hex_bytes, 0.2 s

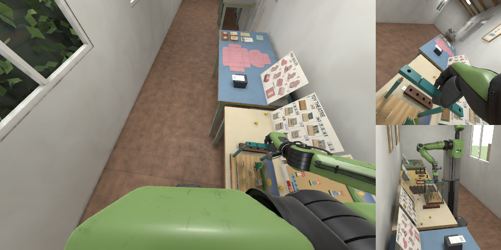R 405 595 233, 17 98 5, 16 -8 98, 17, tips 14 29 124, 24 60 126, 6 61 125, -10 42 56. Base. Camera 1684, 0 86 51, 100 0 0

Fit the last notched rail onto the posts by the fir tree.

81C8258028047FB7FAFB7800800800800800800800800800800800800800800807
